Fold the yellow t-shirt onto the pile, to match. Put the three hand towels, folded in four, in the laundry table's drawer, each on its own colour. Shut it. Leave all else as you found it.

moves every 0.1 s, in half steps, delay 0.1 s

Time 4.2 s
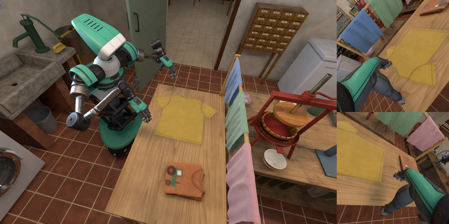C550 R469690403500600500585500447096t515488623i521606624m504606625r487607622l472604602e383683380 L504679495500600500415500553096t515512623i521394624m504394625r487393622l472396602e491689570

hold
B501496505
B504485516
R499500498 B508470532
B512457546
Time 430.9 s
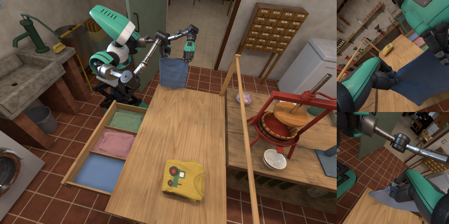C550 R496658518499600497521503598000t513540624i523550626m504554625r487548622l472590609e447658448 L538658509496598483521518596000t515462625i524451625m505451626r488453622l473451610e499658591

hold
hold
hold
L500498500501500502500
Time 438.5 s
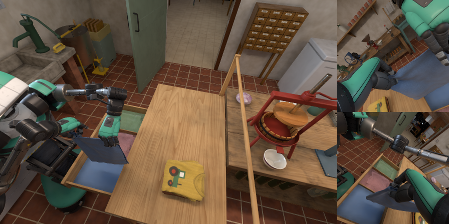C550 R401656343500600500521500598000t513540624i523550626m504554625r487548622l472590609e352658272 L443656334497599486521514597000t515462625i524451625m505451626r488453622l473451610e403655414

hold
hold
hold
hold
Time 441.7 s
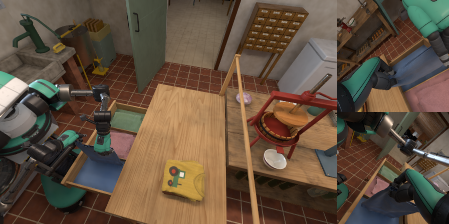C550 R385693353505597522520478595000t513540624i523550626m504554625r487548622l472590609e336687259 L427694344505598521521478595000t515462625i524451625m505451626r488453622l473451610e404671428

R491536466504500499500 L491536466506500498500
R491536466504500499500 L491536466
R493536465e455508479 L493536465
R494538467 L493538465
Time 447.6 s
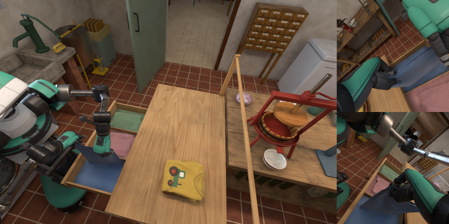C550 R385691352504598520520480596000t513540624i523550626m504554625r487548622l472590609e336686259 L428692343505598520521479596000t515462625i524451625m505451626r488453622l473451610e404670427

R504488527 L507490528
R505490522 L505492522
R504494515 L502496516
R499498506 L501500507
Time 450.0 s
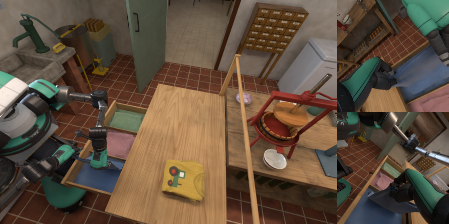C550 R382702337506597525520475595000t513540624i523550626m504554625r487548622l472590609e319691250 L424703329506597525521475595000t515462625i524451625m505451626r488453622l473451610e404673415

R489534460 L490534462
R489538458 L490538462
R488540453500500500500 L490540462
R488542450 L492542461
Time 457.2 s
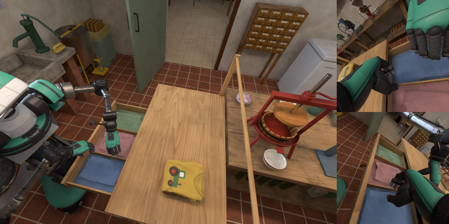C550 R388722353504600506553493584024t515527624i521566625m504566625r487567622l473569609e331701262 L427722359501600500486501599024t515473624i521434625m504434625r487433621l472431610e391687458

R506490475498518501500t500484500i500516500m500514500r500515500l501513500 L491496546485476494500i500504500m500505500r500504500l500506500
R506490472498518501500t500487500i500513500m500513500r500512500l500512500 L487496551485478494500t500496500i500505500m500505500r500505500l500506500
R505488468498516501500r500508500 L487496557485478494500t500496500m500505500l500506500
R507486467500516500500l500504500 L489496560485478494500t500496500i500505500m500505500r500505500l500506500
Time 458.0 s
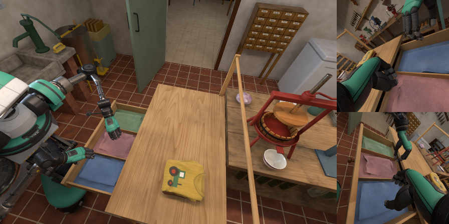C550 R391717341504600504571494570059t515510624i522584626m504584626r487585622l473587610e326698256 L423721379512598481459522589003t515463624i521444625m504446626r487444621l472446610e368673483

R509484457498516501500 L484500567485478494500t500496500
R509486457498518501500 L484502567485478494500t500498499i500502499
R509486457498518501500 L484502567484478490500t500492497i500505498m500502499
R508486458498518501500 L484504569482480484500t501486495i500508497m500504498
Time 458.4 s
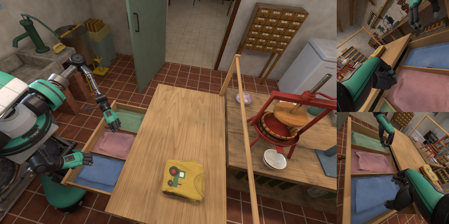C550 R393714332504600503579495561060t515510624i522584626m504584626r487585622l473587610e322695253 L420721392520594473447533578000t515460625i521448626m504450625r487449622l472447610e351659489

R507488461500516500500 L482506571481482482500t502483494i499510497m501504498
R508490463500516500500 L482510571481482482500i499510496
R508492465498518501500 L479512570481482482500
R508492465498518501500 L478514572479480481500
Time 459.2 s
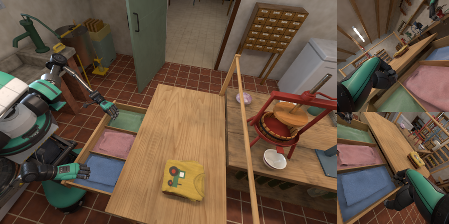C550 R396710316504600501592496539060t515510624i522584626m504584626r487585622l473587610e315691249 L412724421554574459443568546000t515455623i522448626m505451625r487449621l472447610e314661490

R505496468500512497500e478486489 L453510537485486481500e462492487
R505496468500512497500 L441510535488488484500e481466489
R505496468500514497500 L425508534490490485500e499446493
R505498468500514497500 L415508535490492485500e517442496
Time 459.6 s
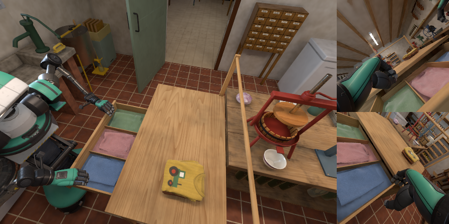C550 R397709310506600501595494530060t515510624i522584626m504584626r487585622l473587610e312689247 L402725429567561459448579533000t515455623i522448626m505451625r487449621l472447610e305659487

R505496468500514497500 L409508534492492483500e534450501
R506498469500514497500 L408510532490492485500e549466507
R506496469500512497500 L414506527489492483500e553486512
R505496471500512497500 L425506524489492483500e561506515
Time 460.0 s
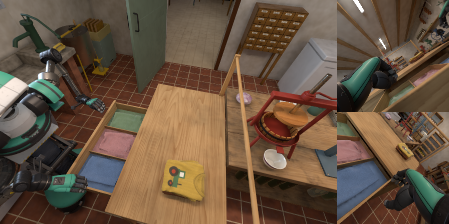C550 R398709303508600501597492521060t515510624i522584626m504584626r487585622l473587610e308688246 L384726436577550460456587524000t515455623i522448626m505451625r487449621l472447610e310649487

R503498472499514498500 L444508517489492483500e587526523
R504498473499514498500 L462510510490492485500e621542524
R507498474500514497500 L483518501494494489500e616550517
R506500472500514497500 L497528493498494497500e595556506
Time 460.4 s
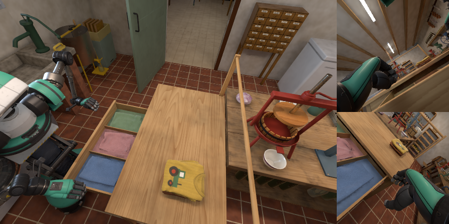C550 R399708298509600500599491513060t515510624i522584626m504584626r487585622l473587610e305687245 L374726440584539462465592516000t515455623i522448626m505451625r487449621l472447610e327653491

R503498475500514497500 L502538483500494500500e587564500
R503498478502512499500 L499546480500494500500e589574493
R502496483502510499500 L501544482500496500500e575570488
R501500489500508500500 L502536486
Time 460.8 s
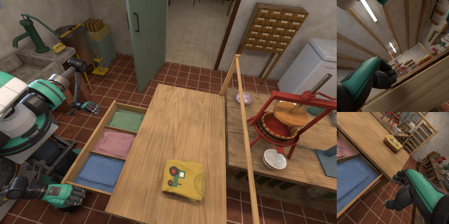C550 R400708292511599500599489502060t515510624i522584626m504584626r487585622l473587610e303686245 L373735437586537465466593514000t515455623i522448626m505451625r487449621l472447610e346666491

R501498492499506498500 L500528487501498502500
R501498492499504498500 L498526488
R501498492500506497500 L500526490500498500500e523538487
R501500492502506499500 L500526490500496500500e509534493
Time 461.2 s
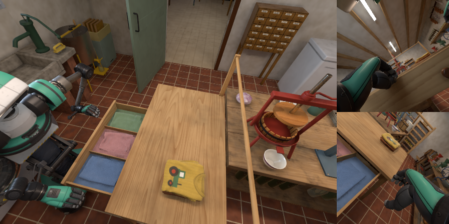C550 R401708290512599499599488498060t515510624i522584626m504584626r487585622l473587610e302686245 L373741435587537467465593514000t515455623i522448626m505451625r487449621l472447610e355676488

R501500494500506500500 L498526491e493528498
R501498494499506498500 L497522490500496500500e489526499
R501498494499506498500 L498522491
R499500493500506500500 L500524490500496500500
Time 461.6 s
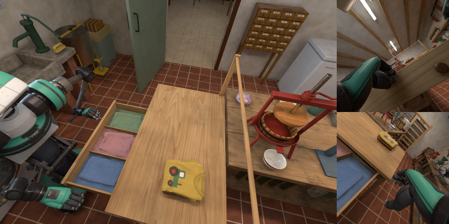C550 R401708289513599499599487494060t515510624i522584626m504584626r487585622l473587610e302686245 L373746433588537469465593512000t515455623i522448626m505451625r487449621l472447610e355682487

R501498492502510499500 L501528489501496502500
R502500493500510497500 L500524490501496502500e492524496
hold
hold
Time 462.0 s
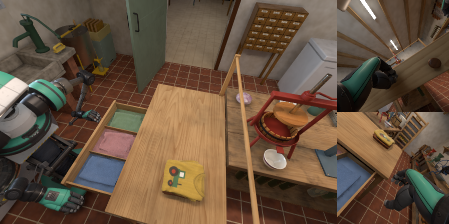C550 R401708287514599498598486488060t515510624i522584626m504584626r487585622l473587610e302686245 L373751431588538471464593512000t515455623i522448626m505451625r487449621l472447610e354688486

hold
L500500500
L503502498
L511504494
L517506492
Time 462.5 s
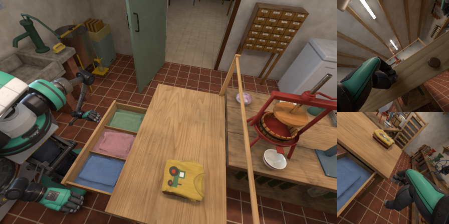C550 R401708288514599498598486488060t515510624i522584626m504584626r487585622l473587610e302686245 L373751431588538471464593512000t515455623i522448626m505451625r487449621l472447610e354689486

L521508491
L525506490
L528504490
L532502492
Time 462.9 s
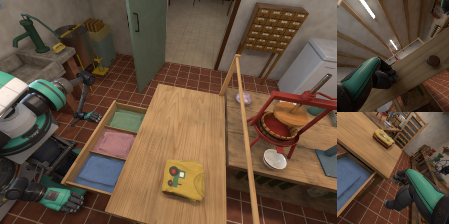C550 R401708288514599498598486488060t515510624i522584626m504584626r487585622l473587610e302686245 L378752429588538471464593512000t515455623i522448626m505451625r487449621l472447610e355690485

L537502491
L547500491
R502500499 L554500488
L558500487
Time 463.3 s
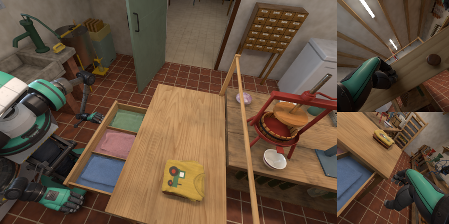C550 R401708288514599498598486488060t515510624i522584626m504584626r487585622l473587610e302686245 L383753428588538471464593512000t515456623i522449625m505451625r487449621l472447610e356689485

L564500487
L567500485
L570500485
L572500484
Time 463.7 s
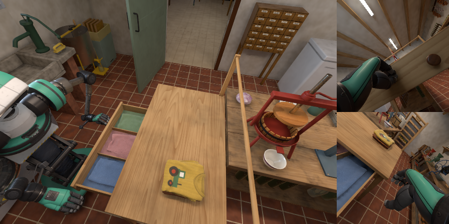C550 R401708287514599498598486488060t515510624i522584626m504584626r487585622l473587610e302686245 L396753425588538471464593512000t515456623i522449625m505451625r487449621l472447610e357687485

L572500484
L569500483
L566500483
L564500484
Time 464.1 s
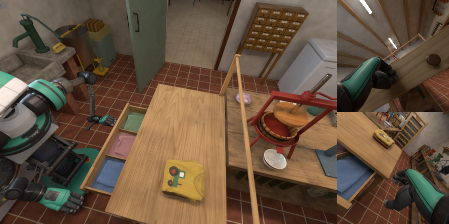C550 R401708287514599498598486488060t515510624i522584626m504584626r487585622l473587610e302686245 L410753422588538471464593512000t515456623i522449625m505451625r487449621l472447610e359688484

L566500486
L567500485
L570500485
L573500485e522512485
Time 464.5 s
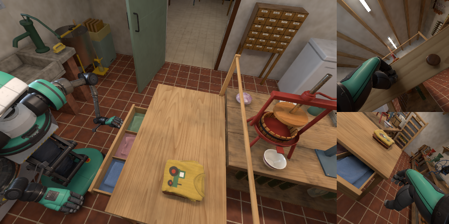C550 R401708287514599498598486488060t515510624i522584626m504584626r487585622l473587610e302686245 L423753419588538471464593512000t515456623i522449625m505451625r487449621l472447610e361689483

L573500485
L573498485500500500500
L570498485
L564498487
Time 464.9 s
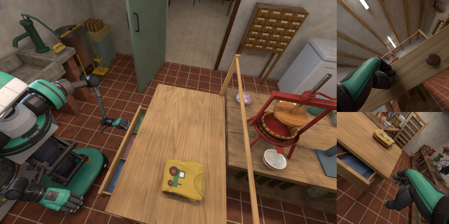C550 R401708287514599498598486488060t515510624i522584626m504584626r487585622l473587610e302686245 L437753416588538471464593512000t514456623i522449625m505451625r487449621l472447610e365692480

L560500488
L551500490
L542500492
L531500493
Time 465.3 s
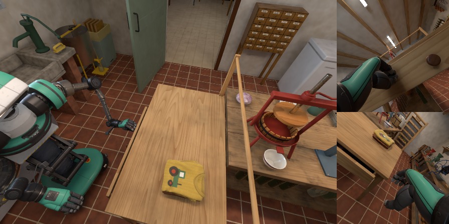C550 R401708287514599498598486488060t515510624i522584626m504584626r487585622l473587610e302686245 L449753413588537471465593512000t514456623i522450625m505451625r487449621l472447610e368695477

L523500494
L517500496
L517500496
L516500498
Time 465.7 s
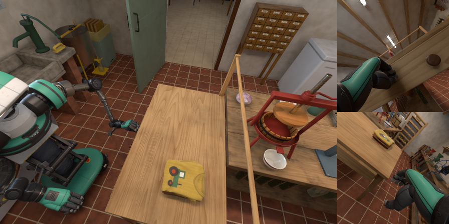C550 R401708287514599498598486488060t515510624i522584626m504584626r487585622l473587610e302686245 L454753412588538471464593512000t514456623i522450625m505451625r487449621l472447610e369697475

L516500498
L514500499
L512500498
L510500500
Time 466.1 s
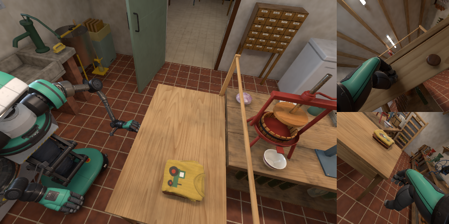C550 R401708287514599498598486488060t515510624i522584626m504584626r487585622l473587610e302686245 L456753411588538471464593512000t514456623i522450625m505451625r487449621l472447610e370697474

L510500500
hold
hold
hold
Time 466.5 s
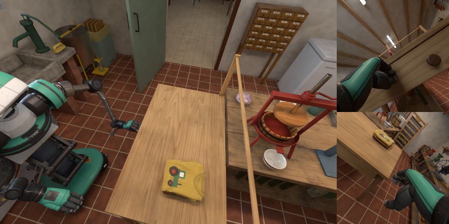C550 R401708287514599498598486488060t515510624i522584626m504584626r487585622l473587610e302686245 L457753411588538471464593512000t514456623i522451625m505451625r487449621l472447610e370698474

L493500503t502491497i499503499m500499500r500496501l499496501
L478500507t501512502i500485503m499482503r499483503l497483503
L459500510t501532503i502465502m499464503r499464502l498466500
L449498510t501541502i502460500m499463501r500464499l501464496
L445498511t500534499i499474498m500477498r501475498
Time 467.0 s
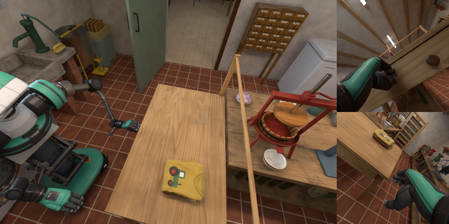C550 R402708287514599498598486488060t515510624i522584626m504584626r487585622l473587610e302686245 L453753412588538471464593512016t515466625i522436628m504434628r486432624l469430613e369696476

L448496511i498486497m500487497r501487497l502489496
L452494513500500503500m500493499r501495499
L453488512501500504500m500495499l501499500
L451482516502500506500l501501500
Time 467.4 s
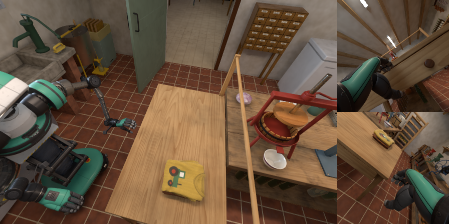C550 R401708287514599498598486488060t515510624i522584626m504584626r487585622l473587610e302686245 L442752415588538471464592512077t515499624i521407625m504408626r487406622l472406607e366693479

L453474517503500507500l501500500
L455470518503500507500l500499500
L460470517502500506500l500500501
L467476513501500507500l500499500
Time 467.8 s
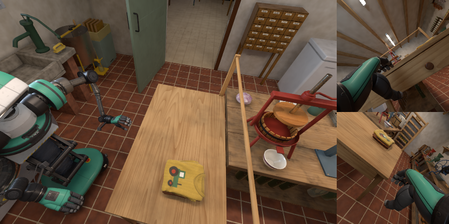C550 R401708287514599498598486488060t515510624i522584626m504584626r487585622l473587610e302686245 L433747418586543473459590514080t515500624i521406625m504406625r488405622l473405607e362684484

L475482510501502507500
L487490506
L494496502
hold
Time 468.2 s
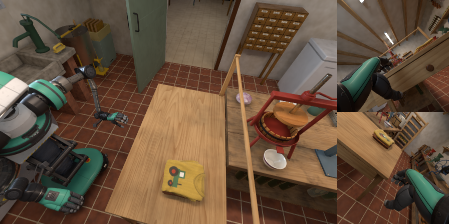C550 R401708287514599498598486488060t515510624i522584626m504584626r487585622l473587610e302686245 L427744420584547472455588515080t515500624i521406625m504406625r488405622l473404607e360677486

hold
hold
hold
hold
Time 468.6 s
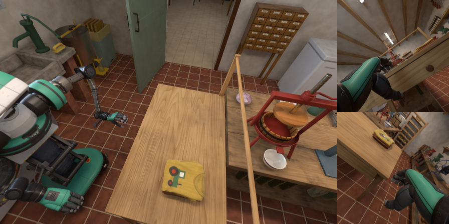C550 R401708287514599498598486488060t515510624i522584626m504584626r487585622l473587610e302686245 L427744420584547472455588515080t515500624i521406625m504406625r488405622l473404607e360677486

hold
hold
hold
hold
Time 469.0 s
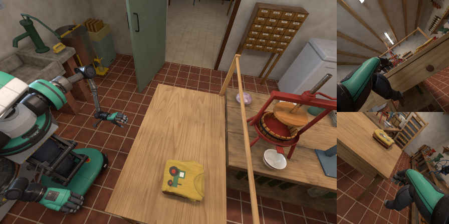C550 R401708287514599498598486488060t515510624i522584626m504584626r487585622l473587610e302686245 L427744420584547472455588515080t515500624i521406625m504406625r488405622l473404607e360677486

done
